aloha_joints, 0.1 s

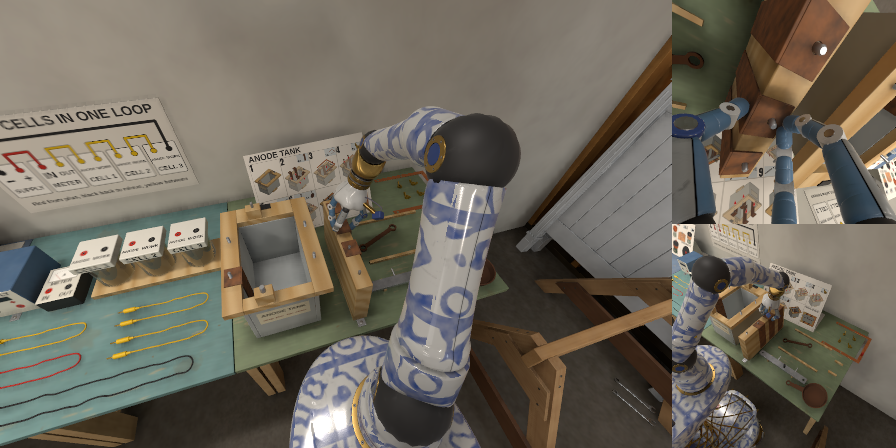R joints 34 28 26 101 11 58 -106, 507 -22 199, 1 36 -93, 1 93 36, 26, tips 0 -49 146, 6 4 147, -6 4 147. Torso joints 530. Base. Camera 15 128 773, 64 -19 -74, -29 -96 0
[0.602, 0.488, 0.455, 1.762, 0.187, 1.008, -1.854, 0.19, 0.000, -0.049, 0.146, 0.006, 0.004, 0.147, -0.006, 0.004, 0.147, 0.530, 0.000, 0.000, 0.000]

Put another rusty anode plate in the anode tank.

[0.602, 0.487, 0.455, 1.761, 0.187, 1.010, -1.854, 0.16, 0.000, -0.032, 0.144, -0.011, -0.007, 0.134, 0.011, -0.007, 0.134, 0.530, 0.000, 0.000, 0.000]
